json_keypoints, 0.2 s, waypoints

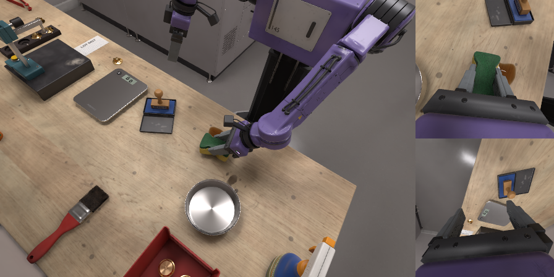R 496 -245 195, 14 -20 -97, 83 56 0, 94. L 624 25 41, 17 -63 -76, -97 -26 0, 40. Camera 959 185 647, -47 -27 -84, -59 81 7
{"right": {"points": [479.8, -221.0, 311.0, 449.0, -277.4, 194.7, 543.2, -213.1, 194.5]}, "left": {"points": [603.9, 100.5, 131.8, 595.2, 16.7, 41.2, 653.6, 32.4, 41.2]}}

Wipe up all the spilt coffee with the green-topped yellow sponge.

{"right": {"points": [479.7, -221.3, 310.9, 448.9, -277.6, 194.6, 543.1, -213.3, 194.4]}, "left": {"points": [603.7, 100.0, 132.0, 596.1, 16.6, 41.3, 652.5, 31.8, 41.3]}}
